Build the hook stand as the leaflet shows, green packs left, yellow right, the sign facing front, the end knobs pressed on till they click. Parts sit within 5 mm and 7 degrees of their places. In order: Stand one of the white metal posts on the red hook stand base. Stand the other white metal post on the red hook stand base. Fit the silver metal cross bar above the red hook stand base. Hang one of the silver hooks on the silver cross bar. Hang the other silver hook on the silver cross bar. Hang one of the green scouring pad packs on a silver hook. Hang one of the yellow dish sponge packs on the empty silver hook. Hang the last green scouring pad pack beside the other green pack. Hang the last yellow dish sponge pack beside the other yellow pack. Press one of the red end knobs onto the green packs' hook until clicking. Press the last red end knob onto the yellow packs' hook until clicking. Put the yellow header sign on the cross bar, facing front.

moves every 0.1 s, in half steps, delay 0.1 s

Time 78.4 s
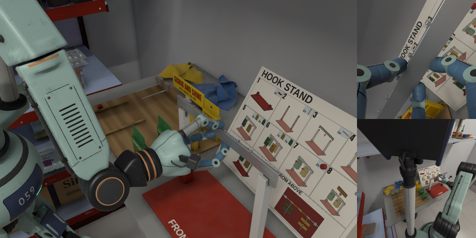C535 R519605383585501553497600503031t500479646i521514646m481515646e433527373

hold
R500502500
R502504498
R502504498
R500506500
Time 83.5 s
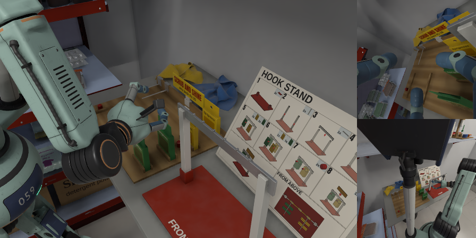C535 R479602411524520595509597477054t500465646i531517646m470518646e425517379

R485498571487466493500
R489504577487466493500
R494510581485466491500
R498512582485468491500
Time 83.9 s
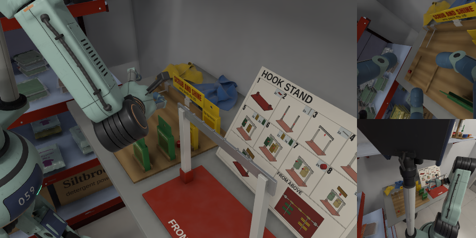C535 R475603427500530596520594471054t500465646i531517646m470518646e427515387

R496512584485468491500
R494512581485468491500
R494512581485466489500
R498512580485468489500
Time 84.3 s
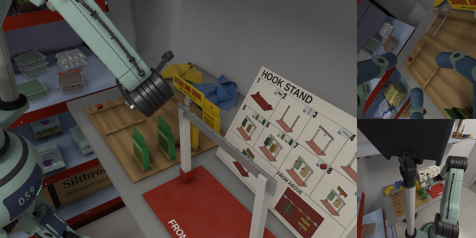C535 R474606445479541589534588468054t500465646i531517646m470518646e430515398

R504514582487468487500
R506514584487468487500
R506514584487470485500
R508514580487470485500
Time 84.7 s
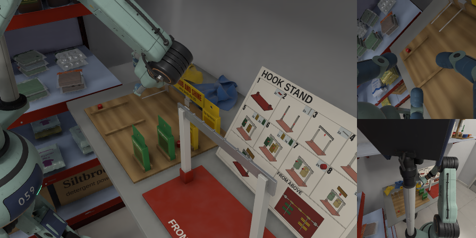C535 R473609462462552577550581469054t500465646i531517646m470518646e433518408

R510512580487470485500
R512508581487470485500
R512506581487470483500
R512510579489470481500
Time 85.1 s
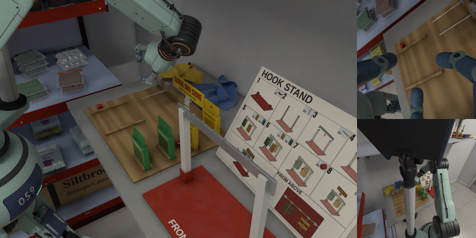C535 R475612479453564561565572475054t500465646i531517646m470518646e437522420

R511514573491472481500
R511512571490472479500
R513512569488472479500
R511512571488472479500
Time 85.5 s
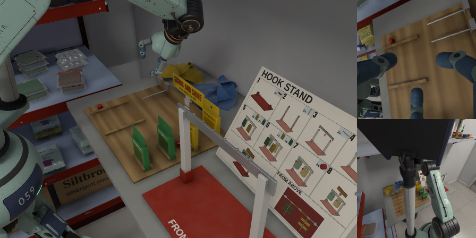C535 R478615495451575544579559486054t500465646i531517646m470518646e439528433

R511514573490472479500
R511512573490470479500
R513512569490472479500
R512514561490472479500
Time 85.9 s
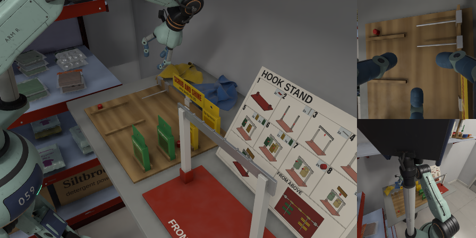C535 R480618510456586527589546501054t500465646i531517646m470518646e440537446

R511516549492472476500
R511520537494472474500
R510522529496474474500
R510522523496474474500
